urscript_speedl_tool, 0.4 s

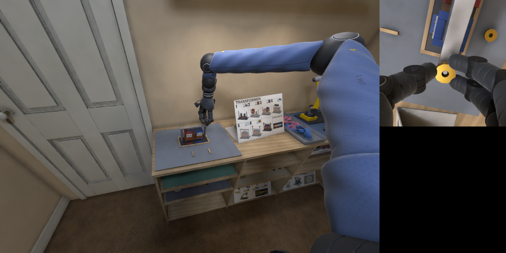R 104 469 691, 0 100 0, -39 0 92, 14, tips 0 -19 176, 15 16 176, -15 20 178. Camera 630, 0 59 81, 100 0 0

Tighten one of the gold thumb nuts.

speedl(in_tool([0.004, 0.003, 0.001, 0.00, 0.01, 1.41]), a=5)
rq_move(255)
set_thumb([0.000, 0.000, 0.000])
set_index([0.000, 0.000, 0.000])
set_middle([0.000, 0.000, 0.000])
